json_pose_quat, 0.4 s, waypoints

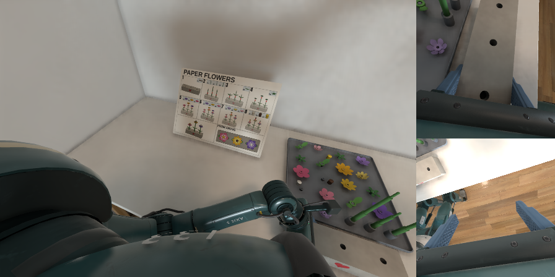R 229 -541 1149, 0 0 -100, 0 -100 0, 110. L 341 -172 847, 7 -67 -74, -100 -10 0, 76. Base. Head 26 44. Camera 103 36 1355, 65 31 -70, 44 -90 0
{"right": {"position": [0.229, -0.541, 1.149], "rotation": [0.001, 1.000, 0.000, 0.000], "gripper": 0.110}, "left": {"position": [0.341, -0.172, 0.847], "rotation": [0.242, 0.691, -0.627, 0.267], "gripper": 0.076}, "base": [0.000, 0.000, 0.000], "head": [0.453, 0.770]}

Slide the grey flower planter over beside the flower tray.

{"right": {"position": [0.230, -0.542, 1.149], "rotation": [0.000, 1.000, 0.000, 0.000]}, "left": {"position": [0.350, -0.249, 0.849], "rotation": [0.255, 0.685, -0.625, 0.274], "gripper": 0.055}, "head": [0.451, 0.769]}
